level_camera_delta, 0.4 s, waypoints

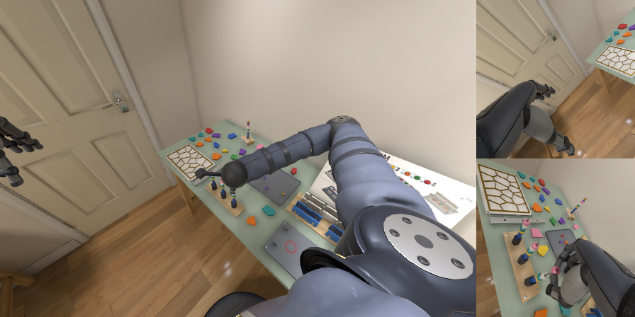R -16 512 379, 0 100 0, 8 0 100, 5, tips 18 32 107, 18 60 108, 6 45 65, -10 42 57, -22 41 52. L -441 230 235, 0 100 0, 51 0 -86, 96, tips 15 12 123, 21 -106 124, 4 -106 125, -13 -107 122, -28 -104 102. Base. Head -31 44. Camera 669, 0 69 73, 100 0 0

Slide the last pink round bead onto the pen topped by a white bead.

R501526500500500500495t499503498i501495498m500499501r500499501l501499501 L500500500 B500500500 E501500
